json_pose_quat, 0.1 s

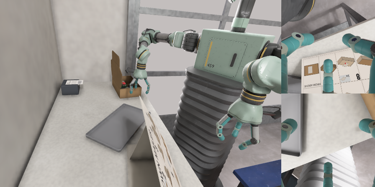R 256 -410 104, 8 1 -100, -100 -6 -8, 106, tips 0 -61 147, 53 31 147, -53 30 147. L 367 210 202, 0 0 -100, 35 94 0, 52, tips 0 34 147, 30 -17 147, -30 -17 147. Base. Camera 895 287 549, -62 -65 -44, -75 66 8
{"right": {"position": [0.256, -0.410, 0.104], "rotation": [0.029, -0.727, 0.686, -0.024], "gripper": 0.106, "thumb": [0.000, -0.061, 0.147], "index": [0.053, 0.031, 0.147], "middle": [-0.053, 0.030, 0.147]}, "left": {"position": [0.367, 0.210, 0.202], "rotation": [0.000, 0.176, 0.984, -0.002], "gripper": 0.052, "thumb": [0.000, 0.034, 0.147], "index": [0.030, -0.017, 0.147], "middle": [-0.030, -0.017, 0.147]}, "base": [0.000, 0.000, 0.000]}

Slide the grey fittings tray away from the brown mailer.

{"right": {"position": [0.290, -0.356, 0.086], "rotation": [0.047, -0.786, 0.616, -0.033], "index": [0.053, 0.030, 0.147], "middle": [-0.053, 0.031, 0.147]}, "left": {"position": [0.368, 0.211, 0.201], "rotation": [0.000, 0.176, 0.984, -0.003], "gripper": 0.053}}
